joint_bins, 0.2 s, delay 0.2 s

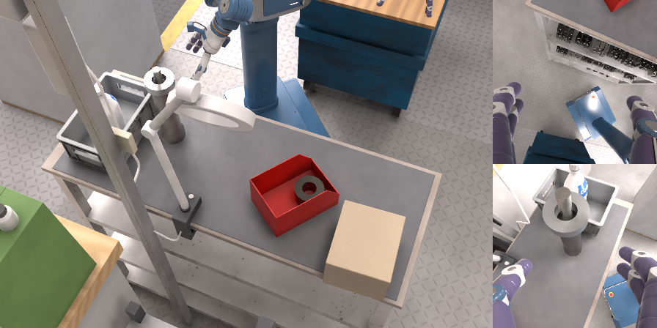R joints 164 9 79 137 94 16, 493 -421 1344, -17 -55 -82, -96 29 0, 108, tips 0 -63 146, 12 62 146, -12 62 147. L joints 172 12 81 7 -77 58, 547 236 1359, 24 -31 -92, -49 -86 16, 126, tips 0 75 145, 12 -74 147, -12 -74 147. Torso joints 780. Camera 1620 -626 2531, -52 16 -84, 36 93 -5

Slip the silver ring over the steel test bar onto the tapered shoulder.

done
